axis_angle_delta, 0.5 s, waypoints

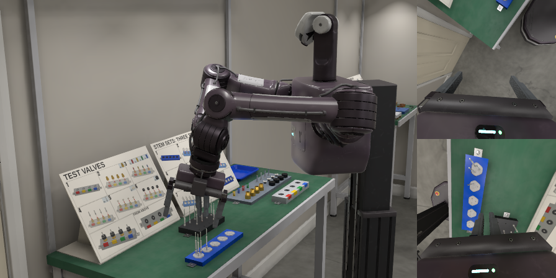R 437 -22 913, 0 0 -100, 92 -39 0, 12. L 500 384 1061, 23 -14 -96, -96 12 -25, 110. Base. Camera 571 1554 1519, -10 -97 -22, -99 10 -2

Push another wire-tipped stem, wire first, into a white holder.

right position: 0.8 -11.5 -0.7; rotation: -0.40 0.73 -0.55 0.1
left position: 0.0 0.0 0.0; rotation: 0.99 0.05 0.14 0.1
base: 0.0 0.0 0.0
